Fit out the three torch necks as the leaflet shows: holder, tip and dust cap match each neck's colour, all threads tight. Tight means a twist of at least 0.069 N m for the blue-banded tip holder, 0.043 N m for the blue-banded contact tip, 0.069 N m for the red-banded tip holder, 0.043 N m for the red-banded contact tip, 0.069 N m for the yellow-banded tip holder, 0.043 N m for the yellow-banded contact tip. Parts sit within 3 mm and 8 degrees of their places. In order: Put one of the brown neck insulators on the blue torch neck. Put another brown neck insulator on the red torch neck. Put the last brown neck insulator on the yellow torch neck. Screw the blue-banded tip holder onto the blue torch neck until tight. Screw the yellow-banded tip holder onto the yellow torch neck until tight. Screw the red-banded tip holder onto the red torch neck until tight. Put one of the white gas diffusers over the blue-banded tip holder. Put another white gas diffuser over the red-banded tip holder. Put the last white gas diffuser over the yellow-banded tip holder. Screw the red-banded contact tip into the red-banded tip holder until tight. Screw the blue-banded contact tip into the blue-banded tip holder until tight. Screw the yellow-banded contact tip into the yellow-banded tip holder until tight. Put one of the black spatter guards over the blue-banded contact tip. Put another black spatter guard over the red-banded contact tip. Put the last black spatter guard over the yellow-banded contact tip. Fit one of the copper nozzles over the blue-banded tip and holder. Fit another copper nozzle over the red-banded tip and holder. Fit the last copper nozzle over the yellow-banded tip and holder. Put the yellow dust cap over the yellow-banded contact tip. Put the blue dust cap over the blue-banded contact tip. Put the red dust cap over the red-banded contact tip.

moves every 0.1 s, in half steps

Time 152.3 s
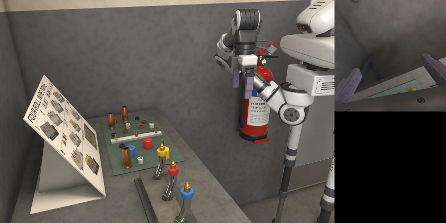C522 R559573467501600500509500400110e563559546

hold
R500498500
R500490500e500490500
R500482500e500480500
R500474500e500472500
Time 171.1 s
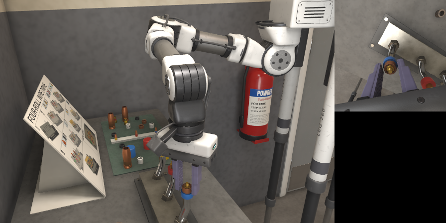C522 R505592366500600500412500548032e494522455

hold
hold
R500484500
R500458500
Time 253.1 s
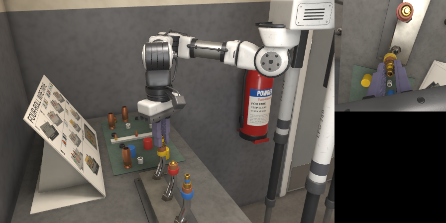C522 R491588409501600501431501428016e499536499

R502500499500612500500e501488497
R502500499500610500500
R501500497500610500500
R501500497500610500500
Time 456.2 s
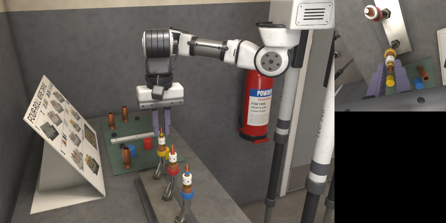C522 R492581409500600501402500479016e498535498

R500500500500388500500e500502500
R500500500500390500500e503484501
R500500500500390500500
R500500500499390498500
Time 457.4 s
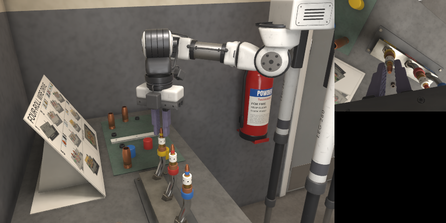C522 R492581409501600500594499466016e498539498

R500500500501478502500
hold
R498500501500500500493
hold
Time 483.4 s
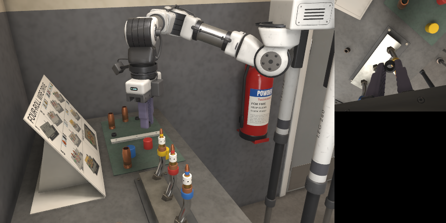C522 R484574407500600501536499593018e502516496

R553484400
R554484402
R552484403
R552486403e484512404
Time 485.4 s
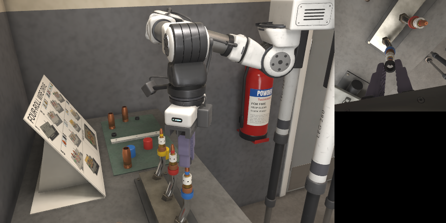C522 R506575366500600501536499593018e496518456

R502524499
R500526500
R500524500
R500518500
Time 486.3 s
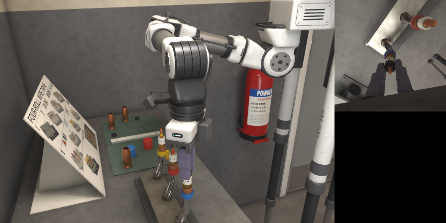C522 R506582366500600501536499593018e495521456

R500500500498500501512
hold
hold
hold
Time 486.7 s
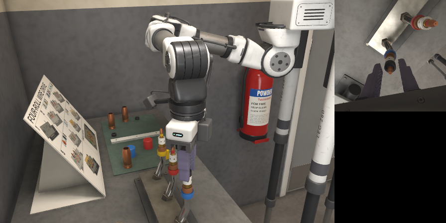C522 R506582366500600500536500593031e495521456

hold
hold
R500486500
R500462500
R497436504
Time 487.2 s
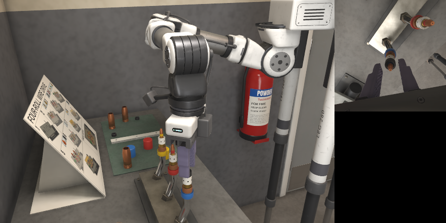C522 R506578366500600500536500593030e495520456

R493416514
R481422535
R465450563
R455484583e499504582
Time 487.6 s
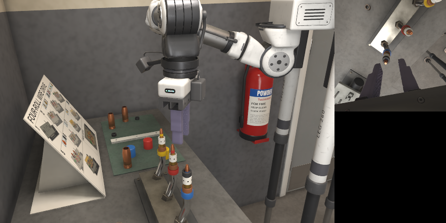C522 R502563373500600500536500593030e497513464

R452510591
R452524591
R454530590
R453534588
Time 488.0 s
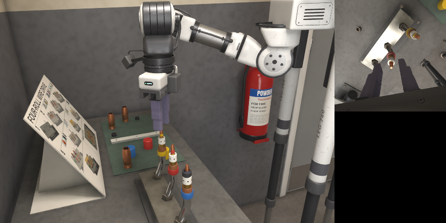C522 R491567393500600500535500593030e498517484

R453534588
R453534588
R454534590e521530574
R453534588e523532569
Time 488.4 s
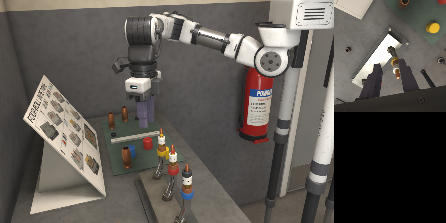C522 R481575413500600500535500593030e502523501

R453534588
R453534588
R453532588
R453534588
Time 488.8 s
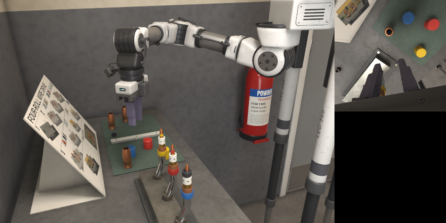C522 R472581429500600500535500594030e509528515

R453534588
R455534589
R453534588
R453534588
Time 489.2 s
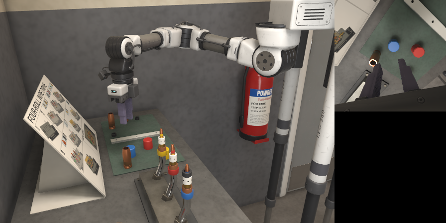C522 R462588449501600500535500593030e515533524

R453534588
R454534590e520524524
R453534588e516528519
R453536588
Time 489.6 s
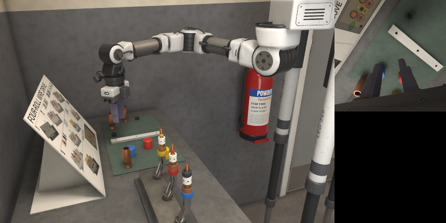C522 R451597471501600500536500593030e520538530

R455540587
R459550579
R464558565
R476562544
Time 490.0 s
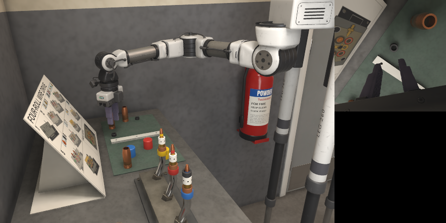C522 R443606486501600499536500593030e521544531

R489554518
R498538501
hold
hold
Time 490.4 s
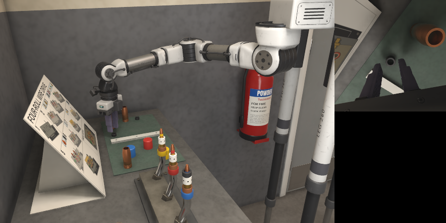C522 R440616490500600500536500593030e521548531

R500500500
hold
R500506500502500499500
R502514499
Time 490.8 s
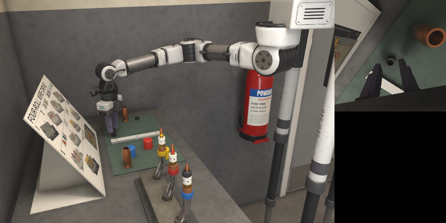C522 R440617490501600501536499593030e521548531

R502520499
R500524500
R500520500
R500516500
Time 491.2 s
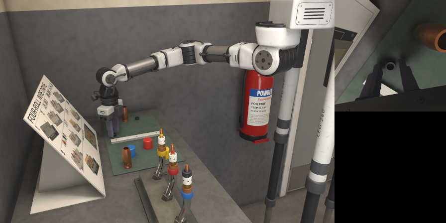C522 R441621490501600501536499593030e521550531

R500510500
hold
hold
R500500500500500500492
hold
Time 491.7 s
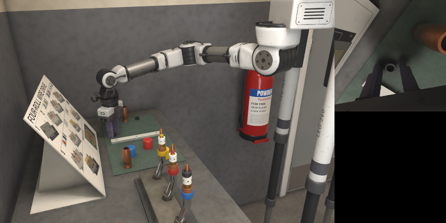C522 R441622490501600501536499593030e521551530

hold
R500500500500500500492
R500500500500500500492
R500500500500500500492
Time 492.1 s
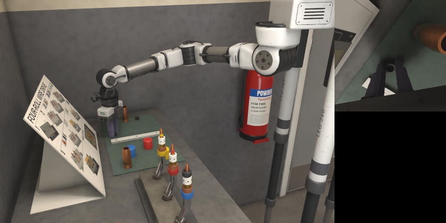C522 R441622490501600501536499593019e521551530

hold
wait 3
R500474500
R502446495
R513426476
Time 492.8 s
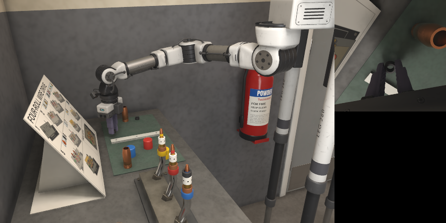C522 R441616490500600501536499593018e521548531

R527422454
R538430436
R543444422
R546454414
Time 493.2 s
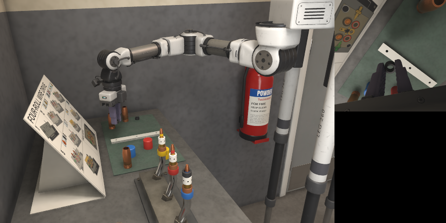C522 R448602477500600501536499593018e521540531

R549458411
R552462412e482484480
R550462413e482486480
R550464413
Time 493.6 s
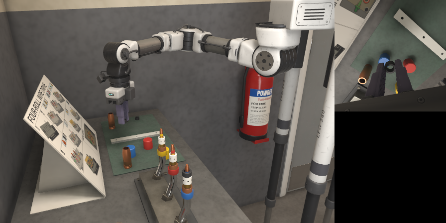C522 R458594460500600501536499593018e517535527

R551464410
R549462411
R550462413
R550464413
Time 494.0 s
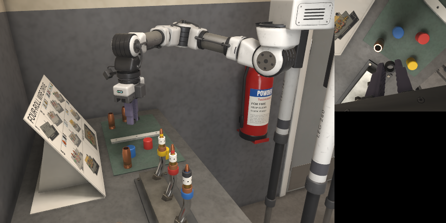C522 R470585438500600501536499593018e511530519

R550464413
R552464412
R549462411
R549464411
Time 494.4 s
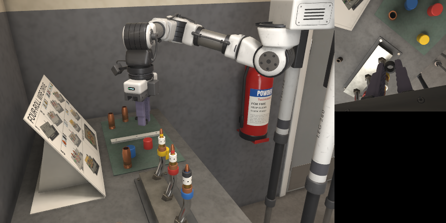C522 R481577419500600501536499593018e504524506

R550464413e473478429
R552466412e476480425
R551472410e478480420
R548486414
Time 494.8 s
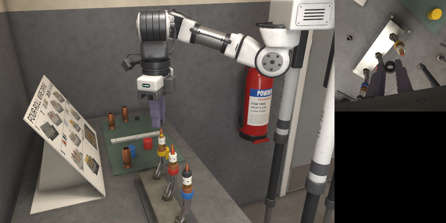C522 R492570399500600501535499593018e499518489

R545504422
R530524446
R514536474
R504526494
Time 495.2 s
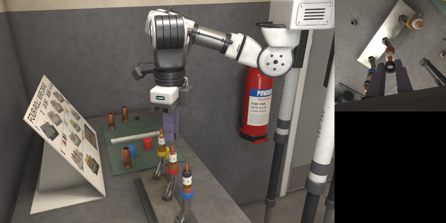C522 R498573387500600501536499593018e496518478

hold
hold
R500500500
R500502500
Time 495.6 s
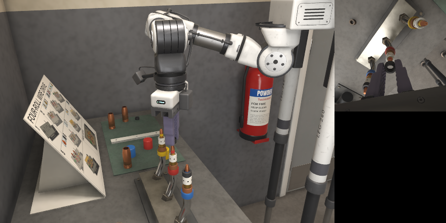C522 R498575387500600501535499593018e496519478

R500508500
R500516500
R500522500
R500526500
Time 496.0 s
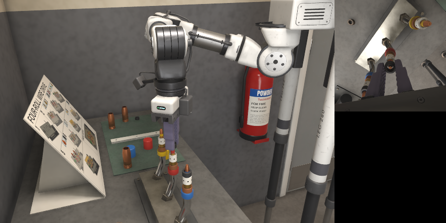C522 R498578387500600501535499593018e496520478

R502524499
R502518499
R500512500
R500508500
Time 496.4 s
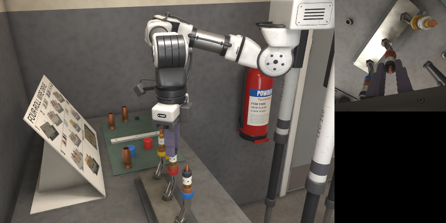C522 R499582387500600501536499593018e495522478

R500504500
hold
hold
R500502500500500500512
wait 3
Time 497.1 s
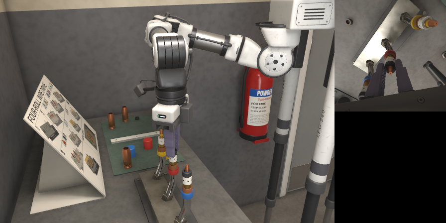C522 R499582387500600501535499593026e495522478

hold
hold
R500486500
R498460501
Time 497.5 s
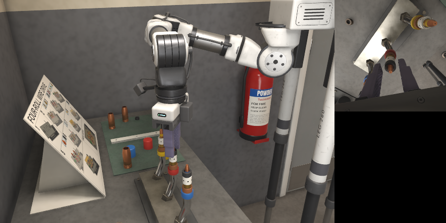C522 R499580387500600501535499593030e495522478

R498434505
R498414510e511468510
R489426534500498500500
R479466569500494500500
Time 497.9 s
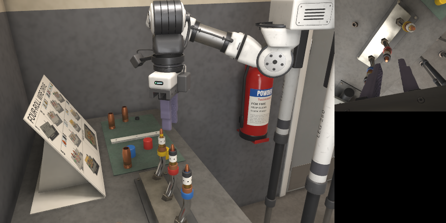C522 R497565392500600501534499594030e498516481

R474504596500494500500
R472522601500494500500
R472530601500494500500
R473532599500494500500e532538593
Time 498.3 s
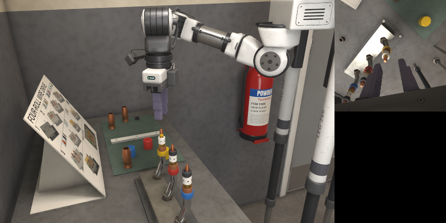C522 R491570415500600500530500595030e503520502

R473532599502494499500
R473534599502494499500
R473534599500494500500
R473532599500494500500
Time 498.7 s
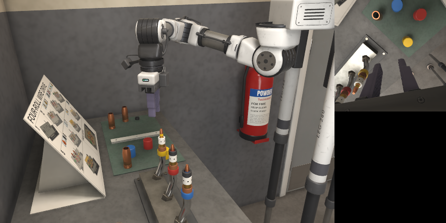C522 R485577436501600500525500597030e513527520

R473532599500494500500
R473532599503494501500
R473534599503494501500e555534556
R471534599500496500500
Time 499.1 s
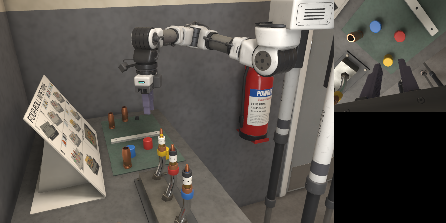C522 R480584458501600500521500598030e525534534

R471532599500496500500
R473532599502494499500
R472532597503494501500
R473534599501494502500
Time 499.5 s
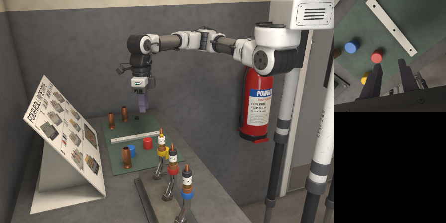C522 R474591477501600501518499598030e536539542

R473532599500494500500
R473532599500494500500
R473534599500494500500
R471534599503494501500e526522514
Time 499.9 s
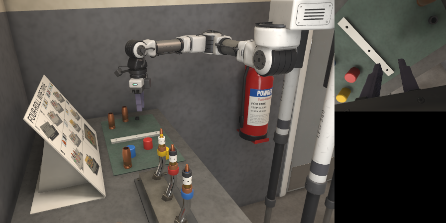C522 R468599501501600500512500599030e545543547

R473534599503494501500
R473536599500494500500
R473540594500494500500
R476546586
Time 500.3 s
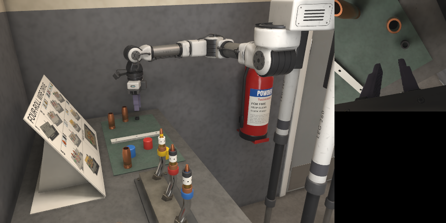C522 R463606520501600500508500600030e549548548

R482548566501496502500
R490546540501496502500
R493534519
R498516505502498499500
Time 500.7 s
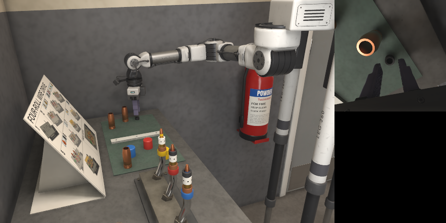C522 R460616530501600500506500600030e549552548

hold
hold
hold
hold
R499510498
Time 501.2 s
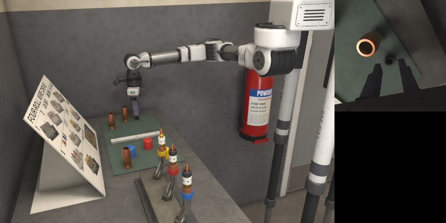C522 R460616530501600501505499600030e548552548

R499520498498500501500
R499524498
R500522500
R502518499
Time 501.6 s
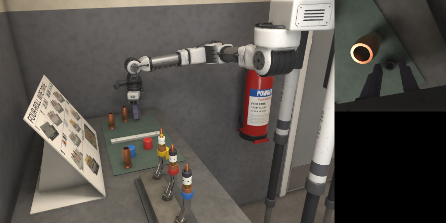C522 R460621530501600500505500600030e548554548

R502514499
hold
hold
R498500501500500500492
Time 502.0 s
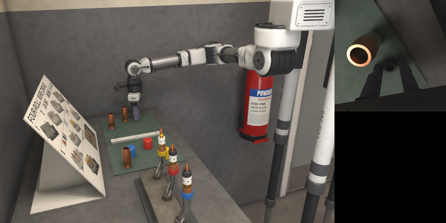C522 R460622530501600500505500600030e549555548

hold
R500500500
hold
hold
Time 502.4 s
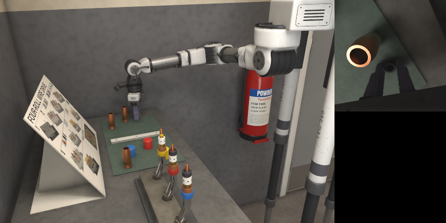C522 R460622530501600500505500600022e548555548

R500500500500500500492
hold
R500500500500500500492
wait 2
R501474497
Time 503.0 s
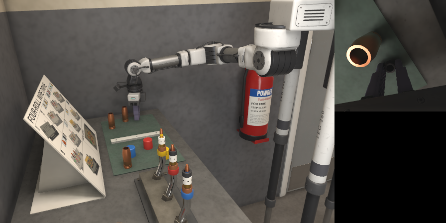C522 R460622530501600500505500600019e548555548

R504446489
R510432464
R517430437
R522438415
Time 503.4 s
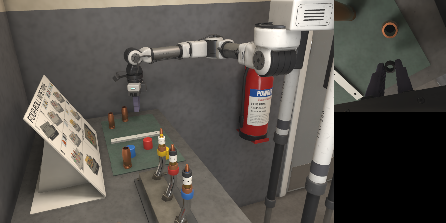C522 R463607520500600500505500600019e549548548

R525450407500500500500
R525458402
R526462400
R527466397
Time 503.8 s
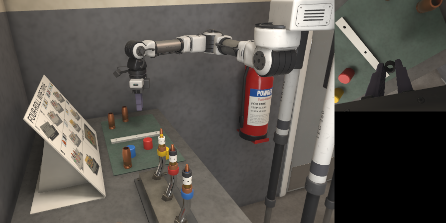C522 R468598498500600501505499600019e546543547

R526466400
R526466400
R527466401
R526466400
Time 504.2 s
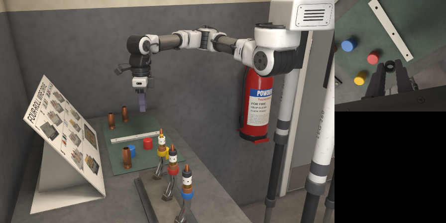C522 R474590476500600501505499600019e538538543

R526466400e446482465
R526464400e446484464
R528466399
R528468399
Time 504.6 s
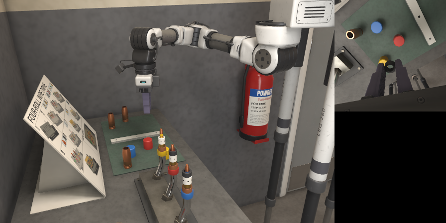C522 R480583454500600501505499600019e525534534

R526466400
R526464400
R526464400
R526468400
